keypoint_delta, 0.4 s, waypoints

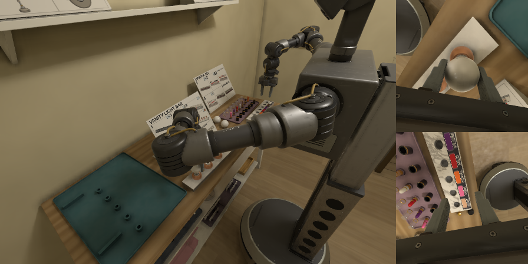R 430 541 1137, 0 100 0, 79 0 -61, 45. L -56 641 587, 0 100 0, -98 0 19, 51. Base. Camera 722, -4 59 81, 100 7 0

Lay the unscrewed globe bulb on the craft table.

R500499500501501499501500499 L501500499518501443480501555 B501500500
